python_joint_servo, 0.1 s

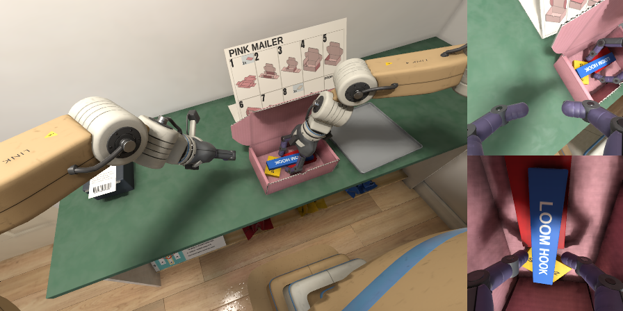R joints 75 -3 -101 60 -54 -7 -28, 440 16 34, 13 30 -95, -99 5 -12, 41, tips 0 -29 146, 0 28 147. L joints 92 53 -106 110 -45 -5 -151, 441 222 153, 31 -42 -85, -45 -85 26, 36, tips 0 27 130, 0 -26 130. Torso joints 554. Base. Camera 128 240 610, 55 -11 -83, -30 -95 -7
right.servo_j([1.311, -0.044, -1.767, 1.050, -0.944, -0.120, -0.481])
right.gripper.move(0.041)
right.move_thumb(0.000, -0.029, 0.146)
right.move_index(0.000, 0.028, 0.147)
left.servo_j([1.609, 0.927, -1.842, 1.913, -0.780, -0.079, -2.628])
left.gripper.move(0.036)
left.move_thumb(0.000, 0.027, 0.130)
left.move_index(0.000, -0.026, 0.130)
torso.move(0.554)
base.move(0.000, 0.000, 0.000)

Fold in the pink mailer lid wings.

right.servo_j([1.312, -0.041, -1.766, 1.055, -0.945, -0.121, -0.480])
right.move_index(0.000, 0.028, 0.146)
left.servo_j([1.608, 0.928, -1.842, 1.914, -0.779, -0.079, -2.629])
